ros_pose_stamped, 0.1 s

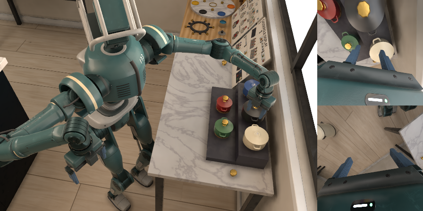R 275 -381 379, 0 0 -100, 0 100 0, 110. L 570 330 233, 0 0 -100, 99 -15 0, 56. Base. Camera 737 -598 1216, -41 52 -75, 78 63 1
right_pose: {position: {x: 0.2748, y: -0.3813, z: 0.3795}, orientation: {x: 0.000, y: -1.000, z: 0.000, w: 0.000}}
right_gripper: {position: 0.1100}
left_pose: {position: {x: 0.5695, y: 0.3303, z: 0.2327}, orientation: {x: -0.758, y: -0.652, z: 0.002, w: 0.001}}
left_gripper: {position: 0.0558}
base: {forward: 0.0000, left: 0.0000, turn_left: 0.000}

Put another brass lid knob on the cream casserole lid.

right_pose: {position: {x: 0.2750, y: -0.3813, z: 0.3794}, orientation: {x: 0.000, y: -1.000, z: 0.000, w: 0.000}}
left_pose: {position: {x: 0.5798, y: 0.2886, z: 0.2337}, orientation: {x: -0.717, y: -0.697, z: -0.001, w: 0.001}}
base: {forward: -0.0001, left: -0.0002, turn_left: 0.000}
